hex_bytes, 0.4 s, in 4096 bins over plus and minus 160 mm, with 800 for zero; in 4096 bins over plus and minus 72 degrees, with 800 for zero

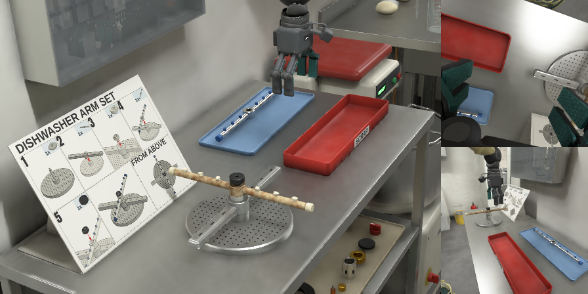R 138 661 1586, 0 100 0, -53 0 -85, 112. Camera 906, -3 46 89, 100 6 0

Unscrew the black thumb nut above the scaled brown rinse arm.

7FD8A080F7FF80087221C
